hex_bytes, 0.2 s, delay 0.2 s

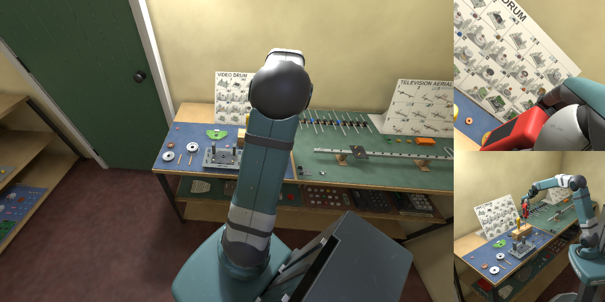R 198 482 705, 5 100 -3, 20 2 98, 37, tips 20 19 124, 21 70 126, 3 72 125. Base. Head -43 49. Camera 735, 0 75 66, 100 0 0

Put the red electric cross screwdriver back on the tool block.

7FE7FB874800800800C4E800800800800800800800800800800800800800800
